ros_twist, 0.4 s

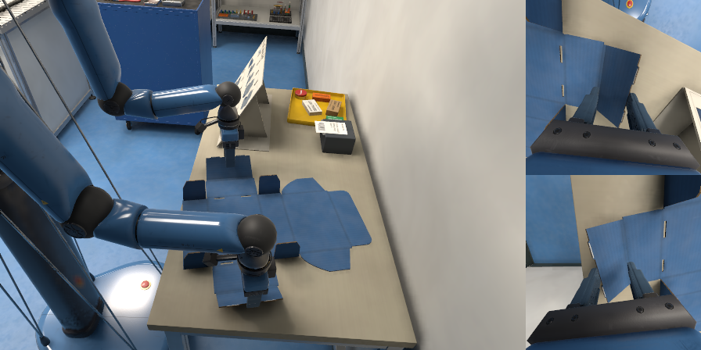R 530 -250 943, -1 8 -100, -18 98 8, 50. L 444 222 941, 2 -8 -100, -18 98 -8, 50. Base. Camera 515 -675 1677, 4 75 -67, 100 1 6

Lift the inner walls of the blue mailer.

right_twist: {linear: {x: 0.013, y: -0.068, z: -0.099}, angular: {x: 0.09, y: 0.00, z: 0.00}}
right_gripper: {position: 0.048}
left_twist: {linear: {x: -0.013, y: 0.072, z: -0.099}, angular: {x: -0.09, y: -0.02, z: -0.01}}
left_gripper: {position: 0.048}
cmd_vel: {linear: {x: 0.000, y: 0.000}, angular: {z: 0.000}}
